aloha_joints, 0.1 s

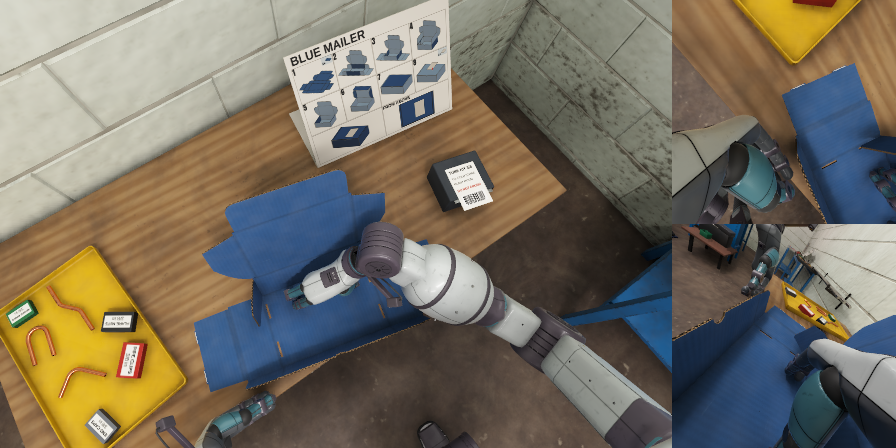R joints 47 19 -28 108 50 -85 -35, 637 -10 21, 8 0 -100, 28 96 2, 119, tips 22 -11 151, 30 130 153, 6 130 154. L joints 33 69 -29 125 82 -63 122, 510 223 58, 1 -91 -41, -15 -40 90, 3, tips 21 -46 153, 30 -70 154, 6 -70 154. Torso joints 467. Base. Camera 483 57 978, 28 -18 -94, -56 -83 0
[0.584, 1.206, -0.506, 2.173, 1.423, -1.107, 2.125, 0.03, 0.021, -0.046, 0.153, 0.030, -0.070, 0.154, 0.006, -0.070, 0.154, 0.825, 0.325, -0.481, 1.890, 0.865, -1.481, -0.616, 1.00, 0.022, -0.011, 0.151, 0.030, 0.130, 0.153, 0.006, 0.130, 0.154, 0.467, 0.000, 0.000, 0.000]

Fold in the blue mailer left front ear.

[0.637, 1.162, -0.522, 2.124, 1.425, -1.160, 2.098, 0.04, 0.021, -0.046, 0.154, 0.030, -0.070, 0.155, 0.006, -0.070, 0.154, 0.824, 0.324, -0.486, 1.880, 0.864, -1.479, -0.623, 0.99, 0.022, -0.008, 0.152, 0.030, 0.130, 0.154, 0.007, 0.130, 0.155, 0.466, 0.000, 0.000, 0.000]
